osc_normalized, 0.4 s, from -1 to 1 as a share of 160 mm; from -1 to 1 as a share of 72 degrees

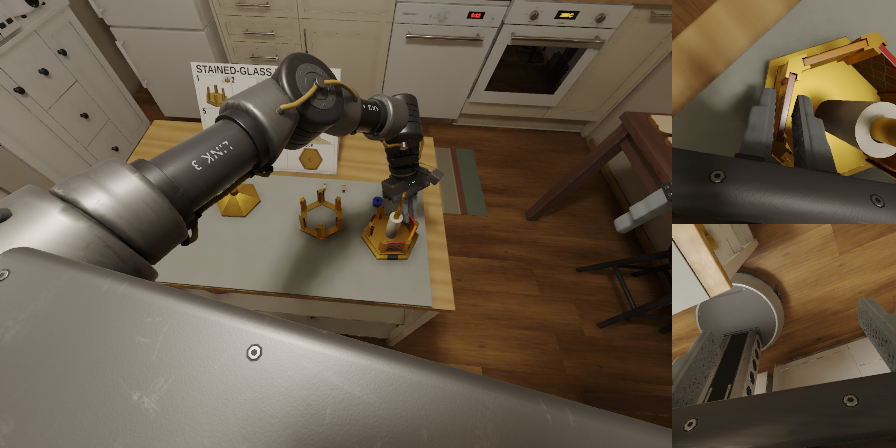R 403 -377 368, 0 0 -100, 0 -100 0, 110. L 541 -70 78, -33 -33 -88, -71 70 0, 15. Base. Head 15 59. Camera 115 17 687, 49 13 -86, 26 -97 0

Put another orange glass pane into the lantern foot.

[0.000, 0.000, 0.000, 0.000, 0.000, 0.000, -1.00, 0.002, 0.096, 0.262, 0.000, 0.000, 0.077, 0.73, 0.000, 0.000, 0.000, 0.000, 0.000]
